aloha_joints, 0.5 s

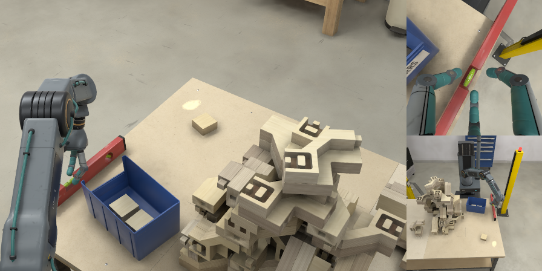R joints -35 61 65 -18 96 -88, 474 340 60, -47 -7 -88, -1 100 -8, 53, tips 0 -34 146, 30 17 146, -30 17 147. Torso joints 245. Camera -162 -584 1189, 60 42 -68, 57 -82 -1
[-0.616, 1.065, 1.127, -0.306, 1.674, -1.531, 0.37, 0.000, -0.034, 0.146, 0.030, 0.017, 0.146, -0.030, 0.017, 0.147, 0.245]

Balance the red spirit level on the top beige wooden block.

[-0.613, 1.102, 1.136, -0.279, 1.612, -1.516, 0.37, 0.000, -0.034, 0.146, 0.030, 0.017, 0.146, -0.030, 0.017, 0.146, 0.246]
